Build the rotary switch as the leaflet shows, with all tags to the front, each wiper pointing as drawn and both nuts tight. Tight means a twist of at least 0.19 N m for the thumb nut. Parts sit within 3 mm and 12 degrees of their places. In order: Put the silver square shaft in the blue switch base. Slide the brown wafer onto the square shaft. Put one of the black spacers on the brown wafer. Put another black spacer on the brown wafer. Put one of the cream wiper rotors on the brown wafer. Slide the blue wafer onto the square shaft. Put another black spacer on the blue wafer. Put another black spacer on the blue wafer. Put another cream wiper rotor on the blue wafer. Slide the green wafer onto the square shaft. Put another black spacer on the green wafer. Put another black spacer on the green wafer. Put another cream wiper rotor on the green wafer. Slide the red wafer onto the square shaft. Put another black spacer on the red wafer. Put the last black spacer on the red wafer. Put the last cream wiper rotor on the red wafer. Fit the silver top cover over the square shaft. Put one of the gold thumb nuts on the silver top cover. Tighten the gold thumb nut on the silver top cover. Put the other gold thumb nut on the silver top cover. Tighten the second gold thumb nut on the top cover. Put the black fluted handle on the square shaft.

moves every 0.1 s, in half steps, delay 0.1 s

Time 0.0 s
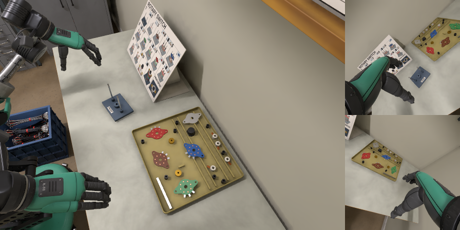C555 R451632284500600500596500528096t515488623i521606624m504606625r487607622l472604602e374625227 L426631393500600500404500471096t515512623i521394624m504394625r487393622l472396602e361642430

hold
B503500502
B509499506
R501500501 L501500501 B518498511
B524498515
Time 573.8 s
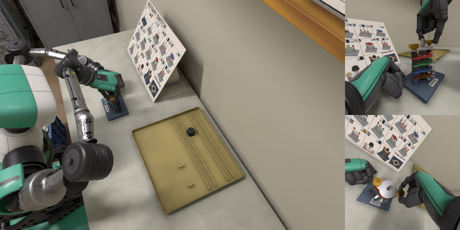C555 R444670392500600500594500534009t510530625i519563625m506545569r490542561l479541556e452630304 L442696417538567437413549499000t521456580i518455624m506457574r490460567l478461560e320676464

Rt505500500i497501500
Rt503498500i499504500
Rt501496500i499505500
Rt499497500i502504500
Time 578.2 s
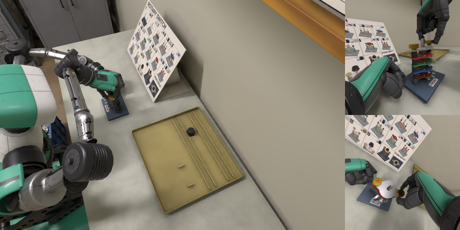C555 R444670392500600500594500534015t515526625i515567625m506545569r490542561l479541556e452630304 L442696417538567437413549499000t521456580i518455624m506457574r490460567l478461560e320676464

Rt486504500i513496500
Rt486507500i513493500
Rt493508500i507492500
Rt501510499i499491499
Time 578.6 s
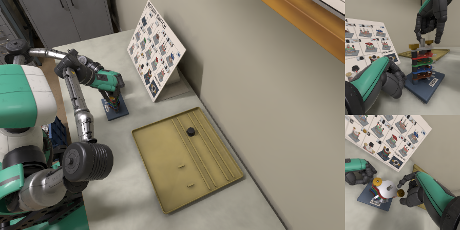C555 R444670392500600500594500534010t500529625i530563625m506545569r490542561l479541556e452630304 L442696417538567437413549499000t521456580i518455624m506457574r490460567l478461560e320676464

Rt507511499i494490498
Rt508510499i494490498
Rt509506500i496494498
R500500500t509505499
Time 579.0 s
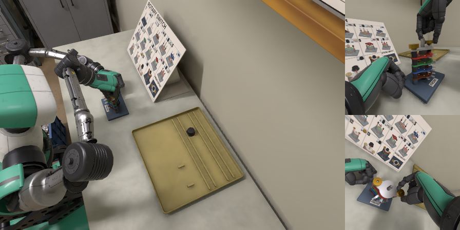C555 R444670392500600500594500534001t502535625i527558625m506545569r490542561l479541556e452630304 L442696417538567437413549499000t521456580i518455624m506457574r490460567l478461560e320676464

Rt510505499i495495497
Rt510506498i494495497
Rt511506498i494494497
Rt511507498i494494498
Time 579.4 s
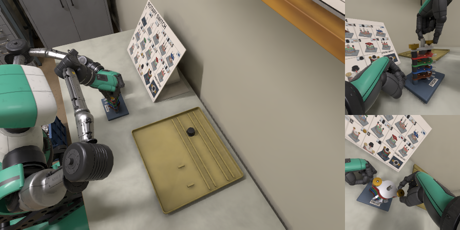C555 R444670392500600500594500534006t505532625i523561625m506545569r490542561l479541556e452630304 L442696417538567437413549499000t521456580i518455624m506457574r490460567l478461560e320676464

Rt511508498i495493498
Rt510509497i496492497
Ri498491497
Rt503498500i498502500
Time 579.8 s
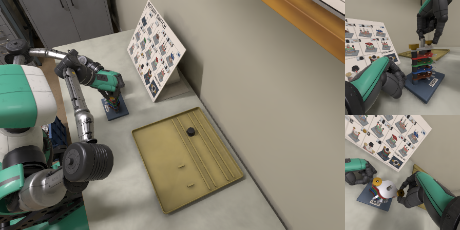C555 R444670392500600500594500534010t513530625i516563625m506545569r490542561l479541556e452630304 L442696417538567437413549499000t521456580i518455624m506457574r490460567l478461560e320676464

Rt502495500i499505500
Rt499496500i501505500
Rt494498500i506502500
Rt488503500i512498500
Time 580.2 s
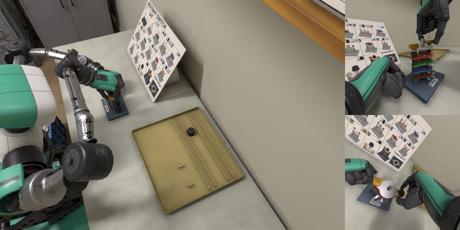C555 R444670392500600500594500534016t514526625i516568625m506545569r490542561l479541556e452630304 L442696417538567437413549499000t521456580i518455624m506457574r490460567l478461560e320676464

Rt486507500i514494500
Rt490508500i509493500
Rt498509500i502492499
Rt505510499i496490498
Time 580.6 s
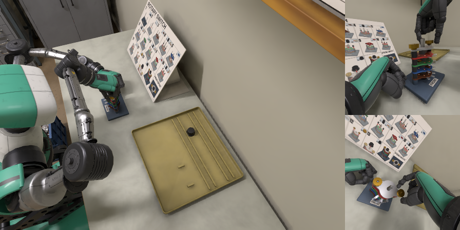C555 R444670392500600500594500534007t499532625i530562625m506545569r490542561l479541556e452630304 L442696417538567437413549499000t521456580i518455624m506457574r490460567l478461560e320676464

Rt508511499i494489497
Rt509506499i496493498
Ri496494498
Rt510505499i496495498
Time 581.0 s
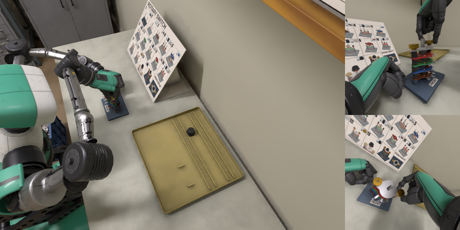C555 R444670392500600500594500534001t502535625i527558625m506545569r490542561l479541556e452630304 L442696417538567437413549499000t521456580i518455624m506457574r490460567l478461560e320676464

Rt510506499i495495498
Rt511506498i494495497
Rt511507498i494494497
Rt511508497i494494497
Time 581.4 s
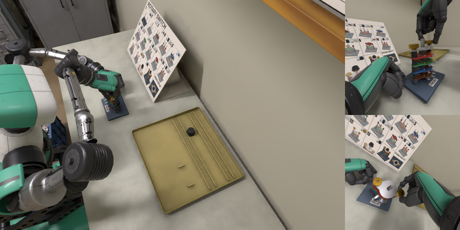C555 R444670392500600500594500534008t508531625i522561625m506545569r490542561l479541556e452630304 L442696417538567437413549499000t521456580i518455624m506457574r490460567l478461560e320676464

Rt510510497i495493497
Ri497492498
Rt503500500i497502500
Rt502497499i499505500
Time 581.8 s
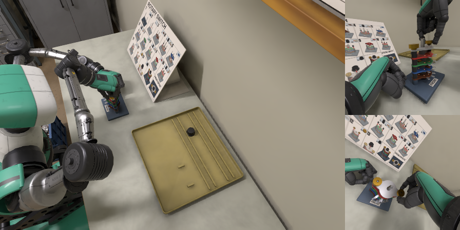C555 R444670392500600500594500534010t514529625i516563625m506545569r490542561l479541556e452630304 L442696417538567437413549499000t521456580i518455624m506457574r490460567l478461560e320676464

Rt501496500i500505500
Rt497498500i504503500
Rt490501500i510499500
Rt486505500i514495500
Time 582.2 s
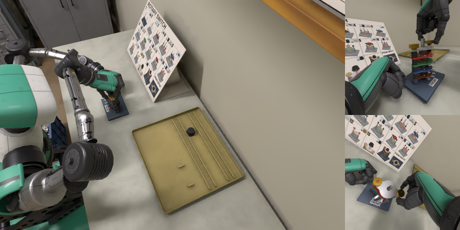C555 R444670392500600500594500534016t513525625i518568625m506545569r490542561l479541556e452630304 L442696417538567437413549499000t521456580i518455624m506457574r490460567l478461560e320676464

Rt487507500i512493500
Rt494508500i505492500
Rt502510499i498491498
Rt508511499i494489498
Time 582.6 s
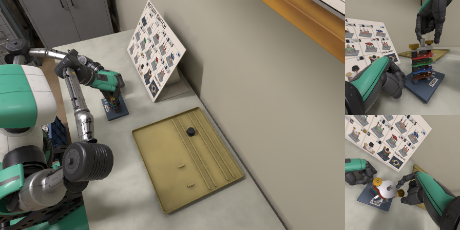C555 R444670392500600500594500534005t499533625i531560625m506545569r490542561l479541556e452630304 L442696417538567437413549499000t521456580i518455624m506457574r490460567l478461560e320676464

Rt510507500i495493498
Rt509506500
Rt509505499i495495497
Rt510506498
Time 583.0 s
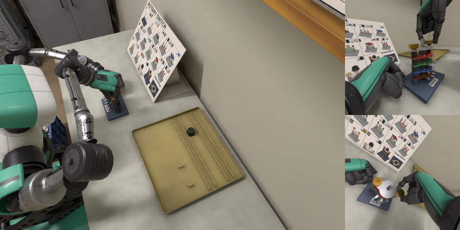C555 R444670392500600500594500534002t502534625i527558625m506545569r490542561l479541556e452630304 L442696417538567437413549499000t521456580i518455624m506457574r490460567l478461560e320676464

Rt511506498i494495497
Rt511507498i494494498
Rt511508498i494494498
Rt511509498i495493498
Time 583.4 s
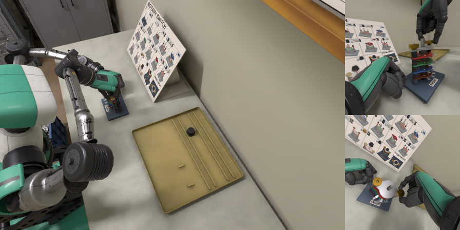C555 R444670392500600500594500534008t509531625i520562625m506545569r490542561l479541556e452630304 L442696417538567437413549499000t521456580i518455624m506457574r490460567l478461560e320676464

Ri496492497
Rt505500500i497501500
Rt503497500i499503500
Rt502495499i500505500
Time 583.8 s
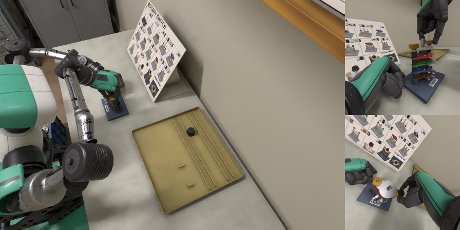C555 R444670392500600500594500534011t514529625i515564625m506545569r490542561l479541556e452630304 L442696417538567437413549499000t521456580i518455624m506457574r490460567l478461560e320676464

Rt499497499i502504499
Rt492499500i507501500
Rt487504500i512497500
Rt486507500i514493500
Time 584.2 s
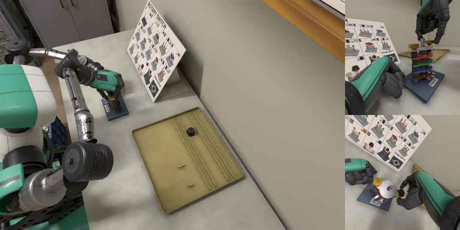C555 R444670392500600500594500534016t510525625i520568625m506545569r490542561l479541556e452630304 L442696417538567437413549499000t521456580i518455624m506457574r490460567l478461560e320676464

Rt491508500i508492500
Rt499509500i501492499
Rt506511499i495490498
Rt509511498i494490497
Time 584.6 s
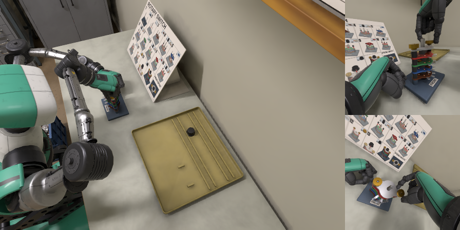C555 R444670392500600500594500534003t500534625i529559625m506545569r490542561l479541556e452630304 L442696417538567437413549499000t521456580i518455624m506457574r490460567l478461560e320676464

Rt509506499i496494498
Rt509505499i496494498
Rt510505499i496495498
Rt510506499i494495498
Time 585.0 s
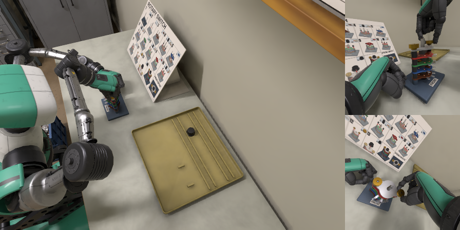C555 R444670392500600500594500534003t503534624i527558625m506545569r490542561l479541556e452630304 L442696417538567437413549499000t521456580i518455624m506457574r490460567l478461560e320676464

Rt511506498i494495497
Rt511507498i494494497
Rt511509497i495493497
Ri495492497
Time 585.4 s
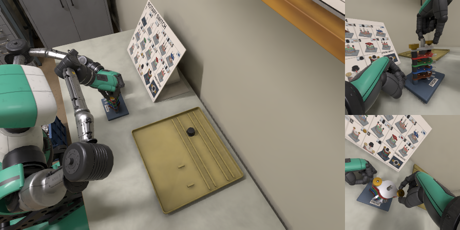C555 R444670392500600500594500534009t509530625i520562625m506545569r490542561l479541556e452630304 L442696417538567437413549499000t521456580i518455624m506457574r490460567l478461560e320676464

Rt508511497i497492498
Rt503499500i498502500
Rt501496499i499505500
Ri501505500
